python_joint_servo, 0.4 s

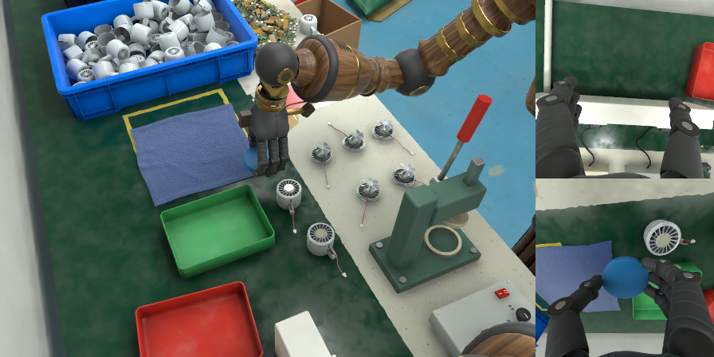R joints 17 25 100 23 -109 -86, 546 -384 100, 14 -4 -99, 0 100 -4, 63, tips 0 -40 145, 23 32 146, 0 40 147, -23 35 146. L joints 40 0 90 0 -107 90, 698 237 230, 39 0 -92, 0 -100 0, 126, tips 0 76 145, 23 -74 147, 0 -74 147, -23 -74 147. Torso joints 745. Camera 800 283 857, -24 -61 -76, -92 39 -2
right.servo_j([0.297, 0.429, 1.752, 0.402, -1.897, -1.508])
right.gripper.move(0.063)
right.move_thumb(0.000, -0.040, 0.145)
right.move_index(0.023, 0.032, 0.146)
right.move_middle(0.000, 0.040, 0.147)
right.move_ring(-0.023, 0.035, 0.146)
left.servo_j([0.693, 0.003, 1.568, 0.004, -1.862, 1.571])
left.gripper.move(0.126)
left.move_thumb(0.000, 0.076, 0.145)
left.move_index(0.023, -0.074, 0.147)
left.move_middle(0.000, -0.074, 0.147)
left.move_ring(-0.023, -0.074, 0.147)
torso.move(0.745)

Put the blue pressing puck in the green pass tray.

right.servo_j([0.531, 0.203, 1.458, 0.163, -1.845, -1.602])
right.gripper.move(0.048)
right.move_thumb(0.000, -0.012, 0.139)
right.move_index(0.023, 0.019, 0.144)
right.move_middle(0.000, 0.021, 0.144)
right.move_ring(-0.023, 0.018, 0.143)
left.servo_j([0.694, 0.001, 1.567, 0.002, -1.862, 1.572])
